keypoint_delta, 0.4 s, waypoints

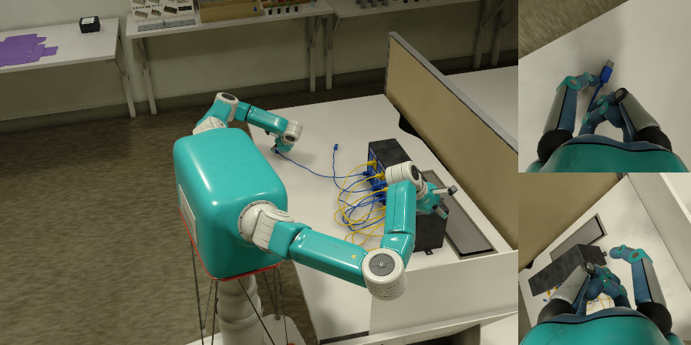R 445 991 1163, 60 77 23, -71 64 -28, 0, tips 0 18 95, 18 0 123, 0 -16 67, -18 0 123. L 7 1273 1961, -27 77 58, -32 -64 70, 0, tips 0 -18 96, 18 0 123, 0 16 67, -18 0 123. Base. Camera 2014, -4 58 81, 100 7 0

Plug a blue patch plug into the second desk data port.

R500500500t500506490i500500500m500500509r500500500 L488516515501500501501500501t500495490i501500499m500500509r500500500 B500500500
